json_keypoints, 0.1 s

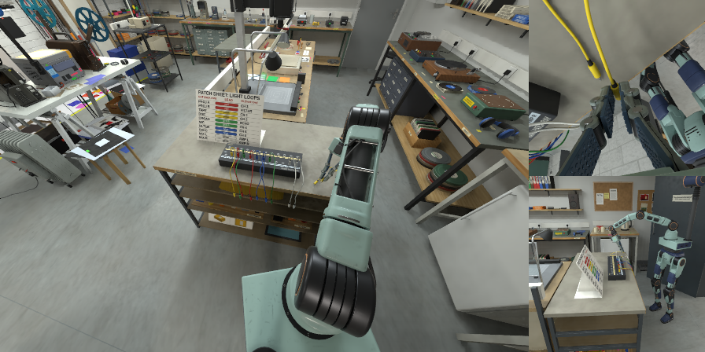R 497 -257 936, -29 41 -87, -82 -58 0, 10. Base. Camera -3 122 1589, 64 -10 -76, -16 -99 0
{"arm": {"points": [531.3, -305.4, 1040.6, 509.3, -248.0, 936.4, 484.4, -265.5, 936.4]}, "base": [0.0, 0.0, 0.000]}

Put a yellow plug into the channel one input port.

{"arm": {"points": [527.0, -292.4, 1089.6, 500.3, -238.0, 985.6, 483.9, -249.5, 985.7]}, "base": [0.2, 0.1, 0.000]}
